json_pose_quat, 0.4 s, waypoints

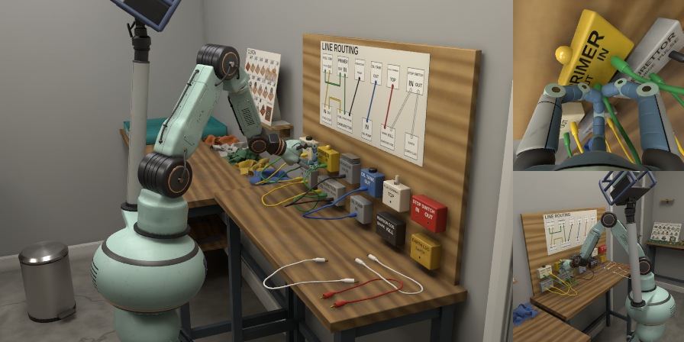R 568 204 158, 91 -3 -42, -42 1 -91, 4, tips 0 -3 126, 11 8 134, -12 8 134. Base. Camera -290 -1508 714, 33 90 -29, 94 -35 -2
{"arm": {"position": [0.568, 0.204, 0.158], "rotation": [0.375, -0.586, 0.605, -0.387], "gripper": 0.004, "thumb": [0.000, -0.003, 0.126], "index": [0.011, 0.008, 0.134], "middle": [-0.012, 0.008, 0.134]}, "base": [0.000, 0.000, 0.000]}

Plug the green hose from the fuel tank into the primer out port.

{"arm": {"position": [0.570, 0.203, 0.160], "rotation": [0.379, -0.585, 0.602, -0.389], "gripper": 0.009, "thumb": [0.000, 0.006, 0.119], "index": [-0.015, -0.008, 0.107], "middle": [0.014, -0.008, 0.107]}}
